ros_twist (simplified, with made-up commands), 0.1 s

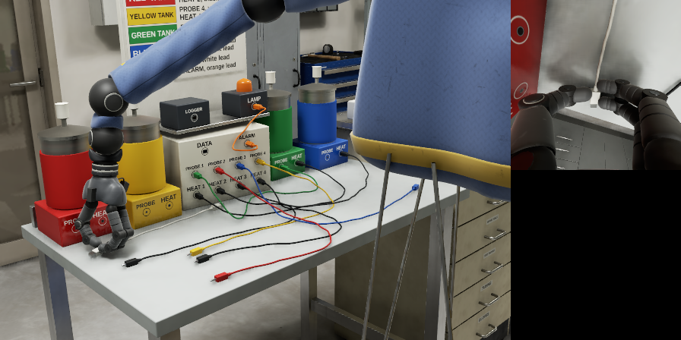R 845 144 9, -1 17 -98, -98 -20 -3, 7, tips 0 -17 158, 15 10 160, -15 14 160. Base. Camera -270 896 575, 62 -73 -28, -77 -64 -3

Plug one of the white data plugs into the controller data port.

twist: {linear: {x: 0.001, y: 0.001, z: 0.047}, angular: {x: 0.00, y: 0.00, z: 0.00}}
gripper: {position: 0.000}
thumb: {thumb_x: 0.000, thumb_y: 0.000, thumb_z: 0.000}
index: {index_x: 0.000, index_y: 0.000, index_z: 0.000}
middle: {middle_x: 0.000, middle_y: 0.000, middle_z: 0.000}
cmd_vel: {linear: {x: 0.000, y: 0.000}, angular: {z: 0.00}}
